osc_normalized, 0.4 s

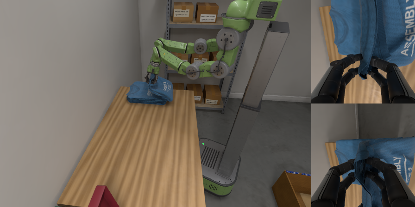R 674 -14 191, 22 9 -97, -89 -38 -24, 2, tips 19 -9 144, 18 9 144, -18 9 144, -18 -9 144. L 605 144 190, 23 9 -97, -89 -38 -25, 2, tips 17 10 145, 18 -8 144, -18 -8 144, -18 10 144. Base. Camera -44 1169 868, 41 -70 -59, -86 -50 0

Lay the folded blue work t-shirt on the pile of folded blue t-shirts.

[-0.033, -0.037, 0.001, 0.000, 0.000, 0.000, 1.00, 0.000, 0.000, 0.000, 0.000, 0.000, 0.000, 0.000, 0.000, 0.000, 0.000, 0.000, 0.000, -0.027, -0.032, 0.002, 0.000, 0.000, 0.000, 1.00, 0.000, 0.000, 0.000, 0.000, 0.000, 0.000, 0.000, 0.000, 0.000, 0.000, 0.000, 0.000, 0.022, 0.012, 0.006]
